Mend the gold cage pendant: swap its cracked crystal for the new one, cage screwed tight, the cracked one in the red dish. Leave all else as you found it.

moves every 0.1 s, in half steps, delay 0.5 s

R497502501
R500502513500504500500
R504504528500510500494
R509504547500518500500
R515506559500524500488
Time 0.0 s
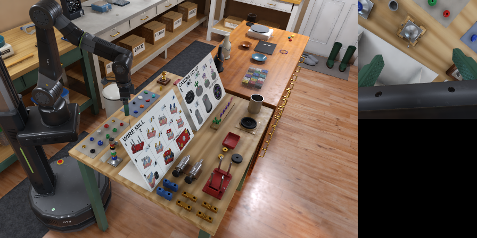C542 R450716500500600500479500598110e369615527

R523508580500530500500
R530512601500538500494
R536514616501546498500
R536514622501550498493
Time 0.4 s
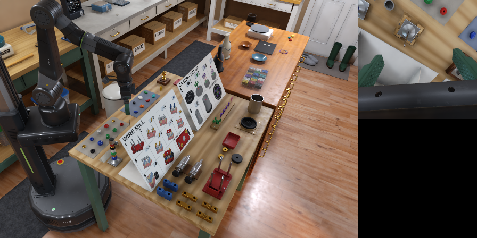C542 R452717505500600500487500599104e370615528

R534514626500550500500
R534514626500550500494
R535516624501550498500
R535516624503548499493
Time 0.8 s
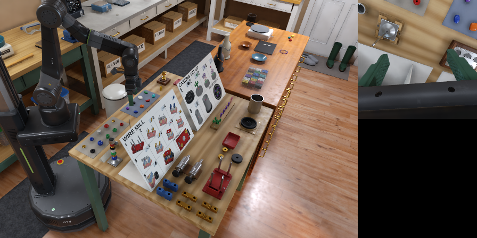C542 R458719525500600500514500599092e374616534

R534516626503548499500
R536516628501550498493
R536516628500550500500
R534516626502550501494
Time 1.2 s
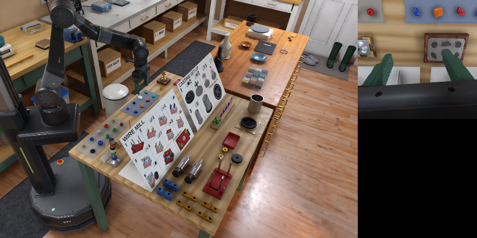C542 R466722552500600499549501587079e382620543

R535516624503550499500
R535516624501550498493
R537516624501550498500
R539516625501550498495
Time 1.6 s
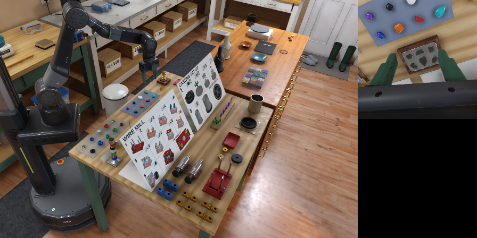C542 R473725575500600499574501567065e389625553

R534516621503548499500
R527520617503546499497
R519524596500538500500
R513530567500530500500
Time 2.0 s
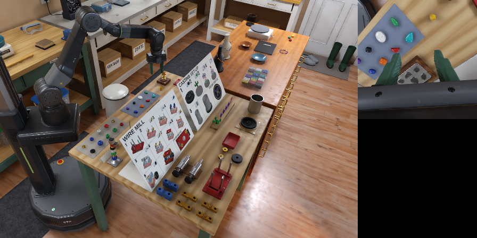C542 R482728605500600499595501531052e400638571

R508538536501522498500
R501544517503514499500
R496546505503510499500
R496542499500508500500
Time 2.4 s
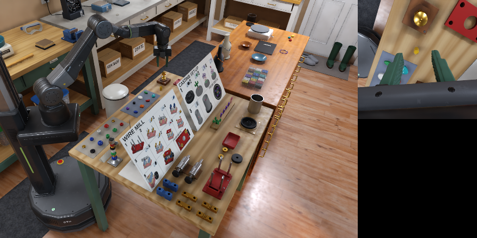C542 R489732629499600500600501498044e408654585

R496528499500506500500
R497514501
hold
hold
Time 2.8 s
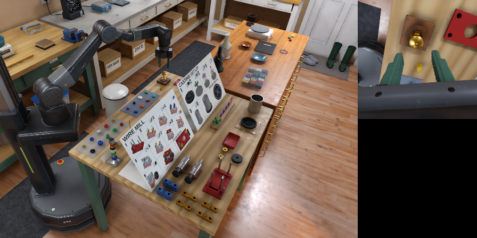C542 R490741634500600500599500486044e410660589

hold
hold
R496502501
R493502502
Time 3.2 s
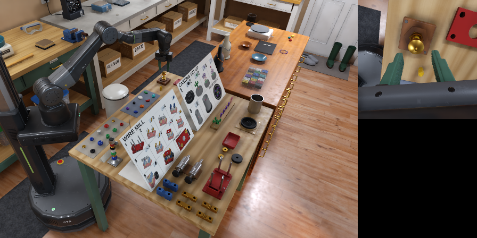C542 R490744634500600500599500483044e410661589

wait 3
R498516506
R500532508498498499497
R500540508498498499507
R499538504
